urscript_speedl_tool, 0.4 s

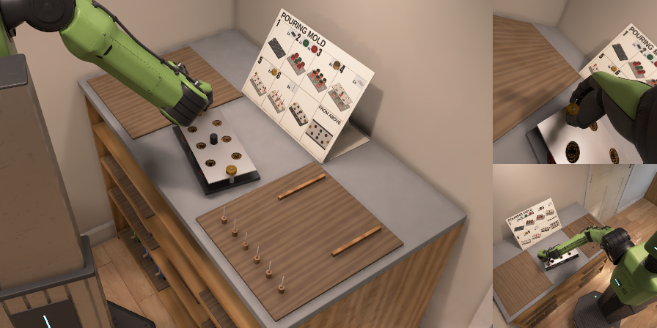R -133 1054 1328, 5 100 4, 59 -6 80, 25, tips 17 26 124, 24 66 125, 6 67 125, -10 40 65. Base. Camera 1120, 1 69 72, 100 -1 0

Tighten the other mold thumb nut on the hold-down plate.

speedl(in_tool([-0.002, 0.002, 0.001, 0.16, 0.00, 1.07]), a=5)
rq_move(239)
set_thumb([0.009, 0.084, -0.036])
set_index([-0.006, -0.041, -0.014])
set_middle([-0.003, -0.042, -0.018])
set_ring([0.000, 0.001, -0.007])
set_base([0.000, 0.000, 0.000])
